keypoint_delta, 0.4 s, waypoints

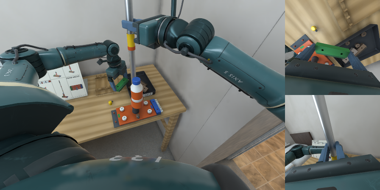R -40 107 408, -73 3 68, 68 0 73, 21. L -128 445 532, 8 100 3, 47 -6 88, 103. Base. Head 32 46. Camera 565, 0 72 70, 100 0 0

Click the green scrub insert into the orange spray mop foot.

R500500500514500515486500485 L495509474524510432438492546 B500500500
